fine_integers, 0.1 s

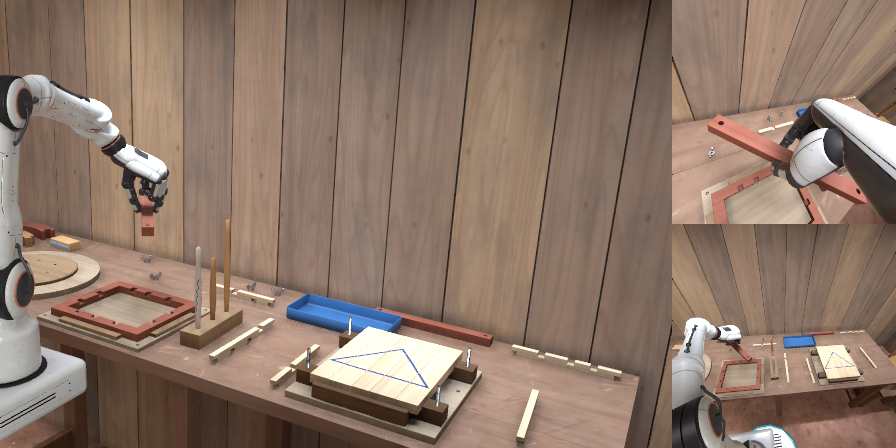R 644 111 290, 17 15 -97, 65 -76 -1, 10, tips 21 45 176, 22 89 178, 9 63 89, -14 60 80, -31 60 72. Base. Camera -838 -1118 790, 88 39 -27, 42 -90 6
64350,11119,29044,-28518,-10437,-3300,1015,2146,4460,17644,2156,8884,17799,946,6326,8928,-1412,6041,7982,-3118,5985,7233,0,0,0

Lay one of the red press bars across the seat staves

62695,7419,32012,-27567,-12510,-3195,0,2514,7833,16361,2722,5560,16496,934,6275,8992,-1433,6079,7973,-3061,5983,7218,-2,3,0
